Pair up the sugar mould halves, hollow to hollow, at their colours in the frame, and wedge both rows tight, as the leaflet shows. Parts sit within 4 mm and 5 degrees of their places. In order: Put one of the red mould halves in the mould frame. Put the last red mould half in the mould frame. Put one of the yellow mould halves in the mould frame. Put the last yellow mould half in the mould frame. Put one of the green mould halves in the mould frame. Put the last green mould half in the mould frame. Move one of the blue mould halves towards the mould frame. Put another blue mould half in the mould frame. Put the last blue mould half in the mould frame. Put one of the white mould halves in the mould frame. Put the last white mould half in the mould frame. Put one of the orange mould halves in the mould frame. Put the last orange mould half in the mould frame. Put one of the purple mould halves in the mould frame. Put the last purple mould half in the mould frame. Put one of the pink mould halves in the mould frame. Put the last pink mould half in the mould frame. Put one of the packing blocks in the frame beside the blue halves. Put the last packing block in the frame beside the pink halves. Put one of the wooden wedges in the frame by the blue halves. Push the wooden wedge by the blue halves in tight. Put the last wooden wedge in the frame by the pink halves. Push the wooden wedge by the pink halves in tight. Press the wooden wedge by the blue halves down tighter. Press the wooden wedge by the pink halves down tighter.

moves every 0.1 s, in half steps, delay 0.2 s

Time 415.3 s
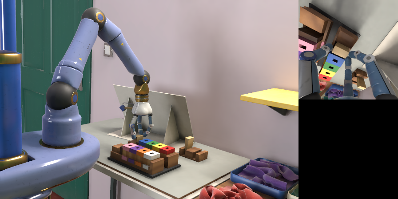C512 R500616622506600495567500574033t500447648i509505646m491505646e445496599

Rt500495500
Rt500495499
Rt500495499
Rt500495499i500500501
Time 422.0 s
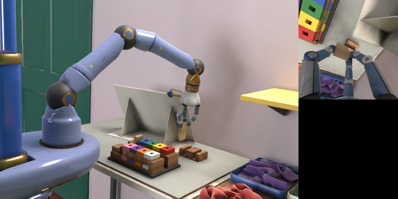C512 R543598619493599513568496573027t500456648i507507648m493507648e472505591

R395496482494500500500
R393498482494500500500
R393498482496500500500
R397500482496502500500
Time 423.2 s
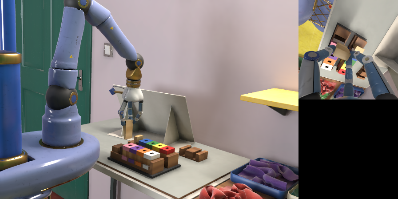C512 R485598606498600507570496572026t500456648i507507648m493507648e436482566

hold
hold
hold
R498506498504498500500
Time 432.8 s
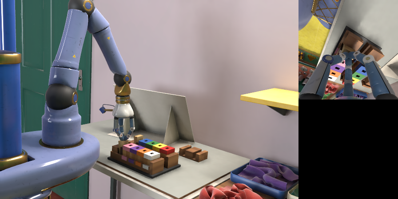C512 R480615601506600495567500574000t500495645i506505646m494505645e437485580

R500530500t500503499i497496499
R502532500t500502500
R502534500
R502534498
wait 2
R502528500
R502520502
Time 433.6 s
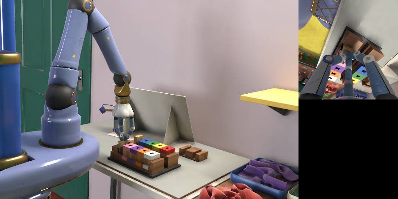C512 R480615601506600495567500574000t500495645i506505646m494505645e437485580

R502512502
R500506502
R500498502
R498494500
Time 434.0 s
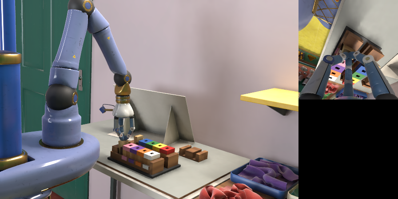C512 R480614601505600495567500574000t500494646i506505646m493505646e437485579

R500490500t500503499
R500492500
hold
hold
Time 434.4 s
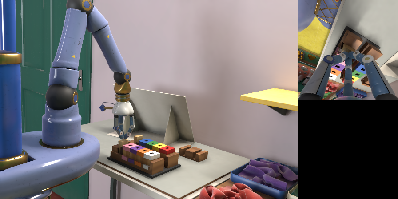C512 R480612601506600495567500574000t500493647i507504647m493505646e436484577

hold
Rt500490498i503501500m497501500
hold
Rt500485502
Rt500479504i502501500
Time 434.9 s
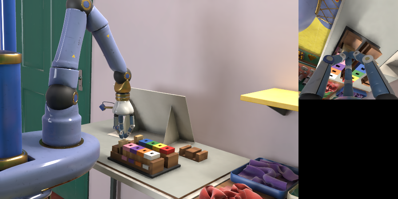C512 R480612601506600495567500574004t500489646i508504646m492505646e436484577

Rt500478503
Rt500480501
Rt500480499
Rt500480498
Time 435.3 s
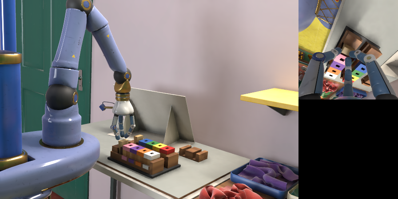C512 R480612601506600495567500574025t500462650i510506646m490506646e436484577

Rt500483497
hold
hold
R506504504
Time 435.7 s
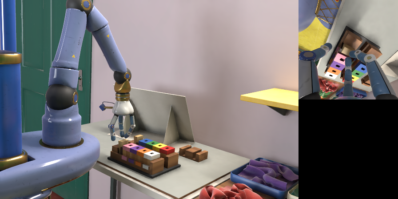C512 R480612601506600495567500574039t500441647i510506646m490506646e436484577

R510504509
R513506511
R513506513
R513504513
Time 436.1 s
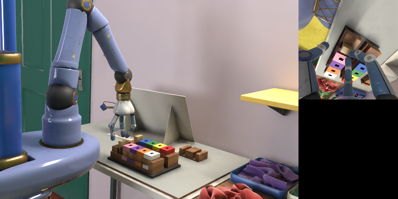C512 R481612602505600495567500574041t500439646i510506646m490506646e437485579

R509504511
R508502508
R506502506
R504504504
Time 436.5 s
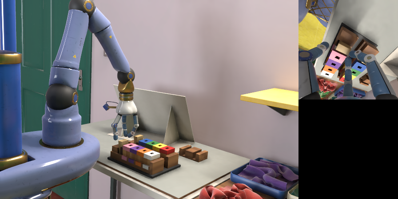C512 R483612605505600495567500574041t500439646i510506646m490506646e438486581

hold
R500504500
hold
Rt500499500
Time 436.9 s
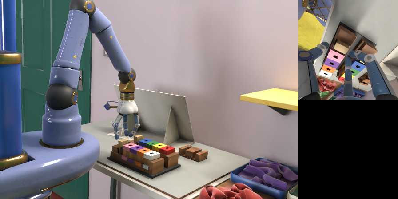C512 R484612606506600495567500574041t500439646i510506646m490506646e438486582

R500510500
R498518500
R498520500t500499500
R498518498
R498516498
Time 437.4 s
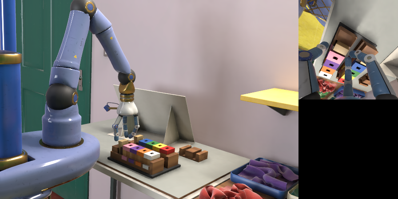C512 R484614606506600495567500574041t500438646i510506646m490506646e439487583

R498518500
R500518500
R500516498
hold
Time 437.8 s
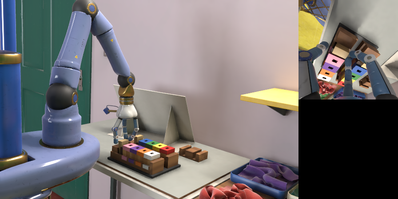C512 R483617606506600495567500574042t500437646i510506646m490506646e440488586

R500506498
hold
hold
Rt500506500i499499500m501498500
hold
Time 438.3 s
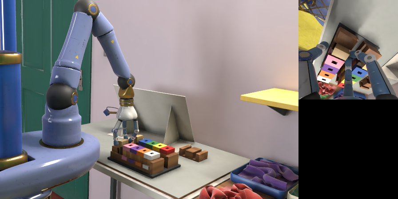C512 R484618605506600495567500574042t500437646i510506647m490506646e440488586

Rt500506500i499498500
Rt500506500m501498500
hold
Rt500504501i499498500m501498500
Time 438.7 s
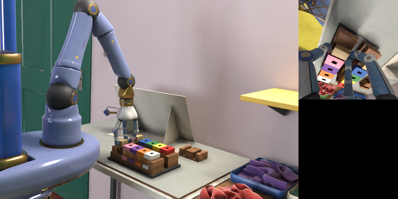C512 R484618605506600495567500574036t500445646i510506647m491506647e440488586

Rt500503501m502497499
Rt500503501i498498500
hold
hold
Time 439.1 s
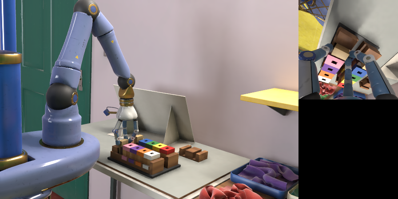C512 R484618605506600495567500574031t500450648i509505647m491505647e440488586

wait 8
R500502500
hold
R500500500
R500498500
R498498500
R498500500
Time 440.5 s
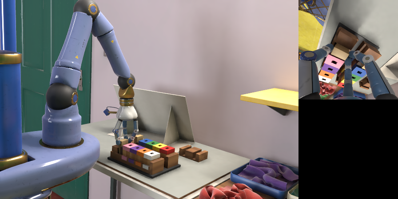C512 R484618605506600495567500574030t500450648i508505647m492504647e440488586

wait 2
Rt500506500i497498498m504498498
Rt500504500m504499498
hold
Rt500503501m503498498
Rm503497498
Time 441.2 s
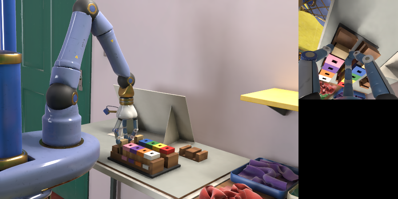C512 R483617605505600495567500574028t500451649i507505647m493504646e440488585

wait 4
R500502500
R500500500
R500500500
R500500500
R502500500
hold
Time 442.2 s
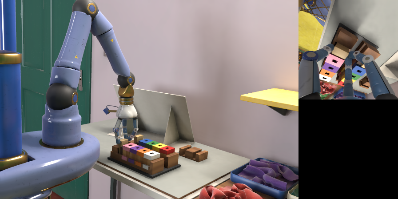C512 R483617605506600495567500574028t500451649i507505647m494504646e440487585

R500502500
hold
Rt500494500i502501500m498500500
Rt500495500
Rt500495500
Rt500495500i502501500m498500500
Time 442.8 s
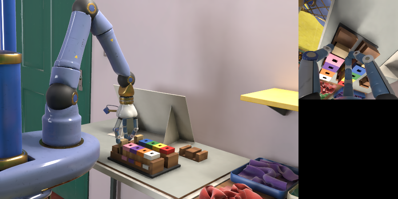C512 R483616605506600495567500574032t500447649i508505647m493505646e439487585

Rt500495500m497500500
Rt500495499
Rt500495500m498501501
Rt500495499
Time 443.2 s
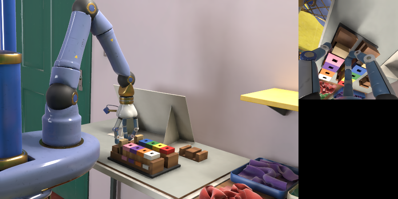C512 R483616605506600495567500574038t500442649i510506647m491505646e439487585

Rt500495499m500501500
Rt500498499
Rt500500499
hold
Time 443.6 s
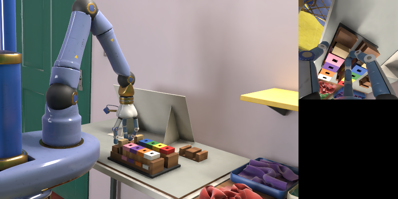C512 R483616605506600495567500574043t500436648i510506647m490506646e439487585

Rt500501499
Rt500503499
R502500502
R504494502t500502500
R502486502
R502478502
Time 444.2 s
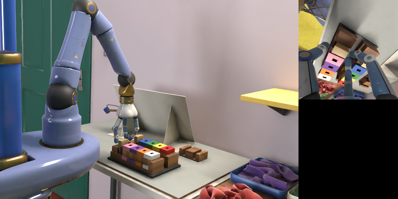C512 R484615606506600495567500574040t500440646i510506647m490506646e439487584

R504470500
R506466496
R506478498
hold
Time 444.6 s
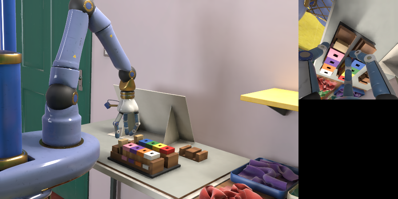C512 R485608606506600495567500574040t500440647i510506647m490506646e437485578

hold
hold
R514494495t500523500i513508501m487508501
R533484492502500502500t500517500i527515500m473515501
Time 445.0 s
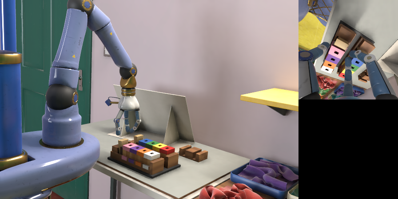C512 R485607605506600495567500574040t500441647i511506647m489506646e437484578

R545476488504500504500t500506499i529517499m471517500
R551474485506500504500t500490499i525515499m474515499
R551474481504500504500t500485500i520512499m480512499
R547474479504500504500t500483500i518510500m482510500
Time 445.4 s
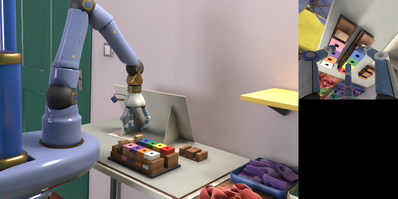C512 R494602603503600498567500574077t500452646i539523647m461523647e439484576

R539478484t500483500i517509500m484509500
R531482490502500502500t500485501i516509500m484509500
R518492495t500483500i515509499m485509499
Rt500489500
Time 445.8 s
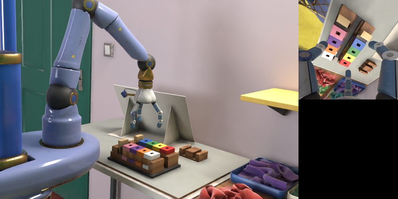C512 R502596600500600500567500574124t500430647i561535647m439535647e442485575

Rt500493499i505503500
hold
hold
hold
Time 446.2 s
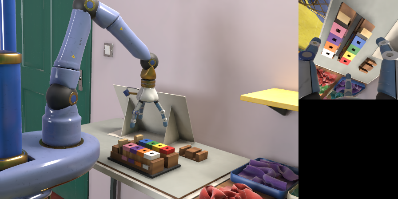C512 R503596600500600500567500574142t500418647i571541646m429541646e442485575

hold
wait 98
R495508512t500506501i496497500m505497501e495502512
R491512524498500498500
R488518533t500505500m505497500
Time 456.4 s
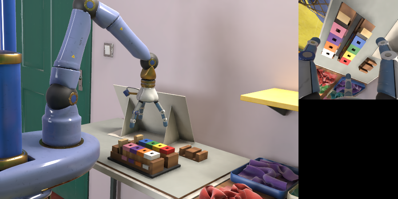C512 R503596601500600500567500574142t500419647i570540647m430540646e442485576

R488520537498500498500t500503499i497498499m503498499
R488520539498500496500i496498500m503498500
R484520539496500496500t500503500i496498500m504498500
R480520537t500503500i496498500m504497500
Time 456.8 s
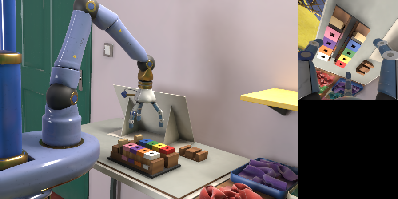C512 R500599608503600498567500574133t500425646i564537647m436537647e441486581

R480522537498500498500t500504500i496498500m504498500
R484528533498500496500t500503500i496498500m504498500
R486536529t500503500i496498500m504498500
R493538520500500498500t500503500i496498500m504497500
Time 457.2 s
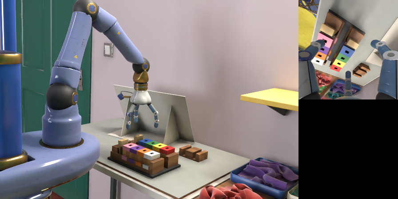C512 R496604616505600495567500574122t500430647i560534647m441534647e440488587

R498534508t500503500i496498500m504497500
R500526502500500500500t500504500i496498500m504497500
R500522500t500504500i496498500m504498500
Rt500504500i496498500m505498500
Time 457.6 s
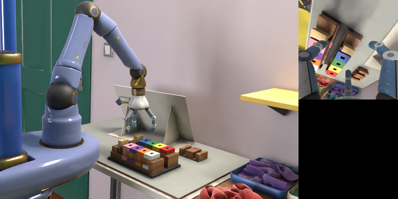C512 R495610619506600495567500574112t500434647i555532647m446531647e441491592

R500506498t500504500i496497500m505498500
Rt500504500i496497500m504497500
Rt500504500i496497500m504497500
Rt500504500i496498500m504497500
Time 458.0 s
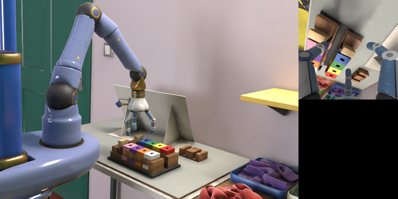C512 R495612619506600495567500574101t500439647i550529647m451528647e442491593

Rt500504500i496498500m505498500
Rt500504500i496498500m505498500
Rt500504500i496498500m504498500
Rt500504500i496498500m504497500
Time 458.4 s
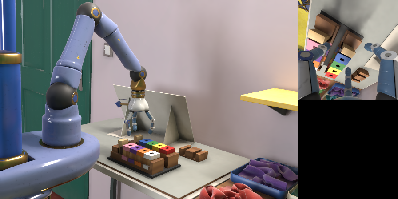C512 R495612619506600495567500574090t500444647i546526647m457525647e442491593

Rt500504500i496498500m504497500
Rt500504500i496497500m504497500
Rt500505500i496497500m504498500
Rt500505500i496497500m504498500
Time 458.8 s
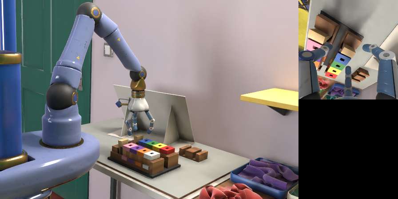C512 R495612619506600495567500574078t500450647i541523647m462522647e442491593

Rt500505500i496498500m504498500
Rt500505500i495498500m504498500
Rt500505500i495498500m504498500
Rt500505500i495498500m504498500
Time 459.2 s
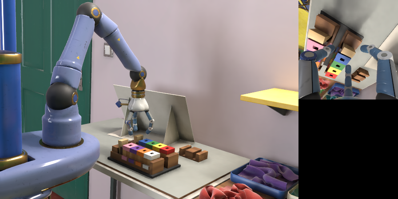C512 R495612619506600495567500574067t500456647i536521647m466520647e442491593

Rt500505500i496497500m504497500
Rt500505500i496497500m504497500
Rt500505500i496497500m504497500
Rt500505500i495497500m504498500
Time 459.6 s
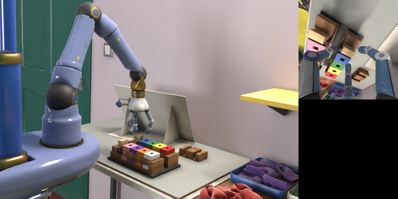C512 R495612619506600495567500574057t500461647i531518647m470517647e442491593

Rt500505500i495497500m505498500
Rt500505500i495497500m505498500
Rt500505500i495497500m504498500
Rt500505500i495497500m504497500
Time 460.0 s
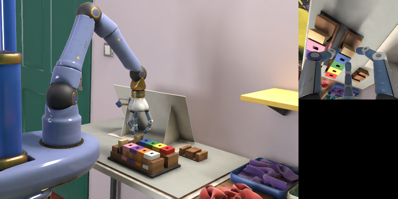C512 R495612619506600495567500574043t500469647i525514647m476514647e442491593

Rt500505500i495497500m504497500
Rt500505500i495497500m504497500
Rt500505500i495497500m505498500
Rt500505500i495497500m505498500
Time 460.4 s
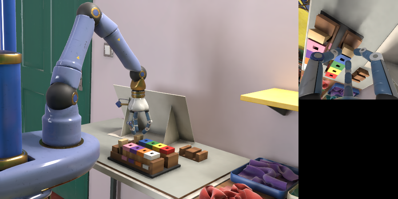C512 R495612619506600495567500574030t500475647i519511647m481511647e442491593

Rt500505500i495497500m505498500
Rm502498500
Rt500513499i490494498m509494499
Rt500514499m510494498
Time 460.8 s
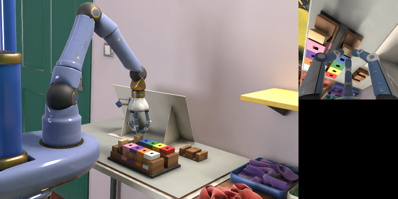C512 R495612619506600495567500574020t500480647i514508647m485509647e442491593

Ri493496499m508495499
Rm504498499
hold
Rt500502499
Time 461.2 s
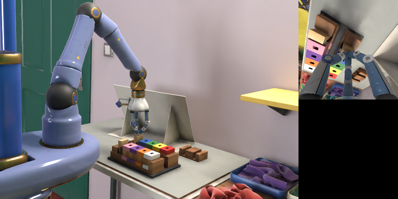C512 R495612619506600495567500574000t500492646i507504647m493504646e442491593

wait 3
R500508500
R502512498
R502514498
R500512500
R498512502
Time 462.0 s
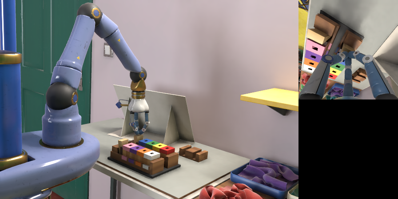C512 R495613618506600495567500574000t500492646i507504647m493504646e443492593

R498512500
R500514500i498499499
R502518500t500503499i497498498m503498499
R502522500t500504498i496497497m505497498
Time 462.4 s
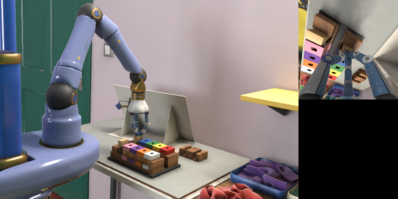C512 R495614619506600495567500574000t500492646i507504646m493504646e443492594

R502524500t500505498m506496497
R502526500t500506498i498498499m507495497
R502528500t500507498i498499500m508494497
R502530500
R502532500t500501500i498498500m501499500
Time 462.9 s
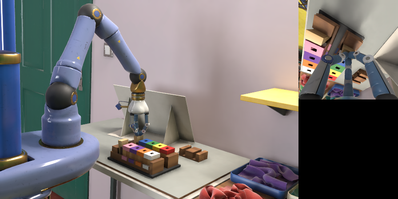C512 R495614618506600495567500574000t500494646i507504646m494504646e443493595

R502534498i497497499
R502536498i496496499
R502538498i497497499
R502538496
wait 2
R502538498
